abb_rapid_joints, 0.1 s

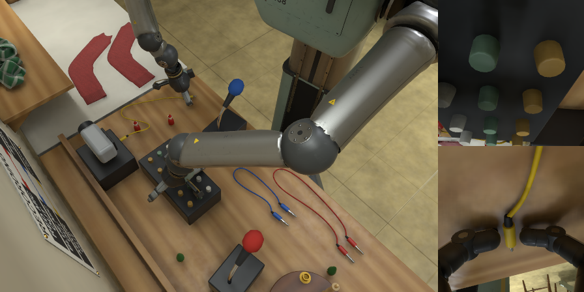R joints 53 74 -123 112 -33 -19 -120, 153 -365 4, -20 13 -97, -57 -82 1, 16, tips 0 -19 128, 23 102 129, 0 15 129, -23 100 131. L joints 71 -3 -114 67 -46 0 -28, 462 -141 63, -5 -30 -95, 99 -15 -1, 126, tips 0 89 136, 23 -95 133, 0 -93 135, -23 -91 136. Torso joints 884. Base. Camera 737 265 1004, -41 -34 -85, -63 78 -1
T_ROB_R: MoveAbsJ [53.4,74.3,-123.4,112.5,-32.6,-18.5,-120.1], vmax, fine, tool0;
T_ROB_R: g_MoveTo 15.9;
T_ROB_R: Set_thumb [0.0,-18.5,128.2];
T_ROB_R: Set_index [23.0,102.2,129.4];
T_ROB_R: Set_middle [0.0,15.1,129.0];
T_ROB_R: Set_ring [-23.0,100.4,131.2];
T_ROB_L: MoveAbsJ [71.0,-3.5,-114.0,66.7,-46.3,-0.2,-28.0], vmax, fine, tool0;
T_ROB_L: g_MoveTo 126.1;
T_ROB_L: Set_thumb [0.0,89.4,136.2];
T_ROB_L: Set_index [23.0,-94.6,133.1];
T_ROB_L: Set_middle [0.0,-93.1,134.7];
T_ROB_L: Set_ring [-23.0,-91.3,135.8];
Set_torso [884.1];
Set_base [0.0,0.0,0.0];

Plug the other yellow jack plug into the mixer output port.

T_ROB_R: MoveAbsJ [53.0,73.8,-123.4,111.9,-32.0,-18.5,-120.2], vmax, fine, tool0;
T_ROB_R: g_MoveTo 11.4;
T_ROB_R: Set_thumb [0.0,-15.1,128.7];
T_ROB_R: Set_index [23.0,103.0,129.2];
T_ROB_R: Set_middle [0.0,12.1,130.3];
T_ROB_R: Set_ring [-23.0,103.2,128.5];
T_ROB_L: MoveAbsJ [72.2,-2.1,-113.2,69.2,-46.8,-1.0,-27.3], vmax, fine, tool0;
T_ROB_L: Set_thumb [0.0,96.3,130.3];
T_ROB_L: Set_index [23.0,-100.3,130.0];
T_ROB_L: Set_middle [0.0,-94.1,133.8];
T_ROB_L: Set_ring [-23.0,-95.8,132.7];
Set_base [0.3,0.0,0.0];
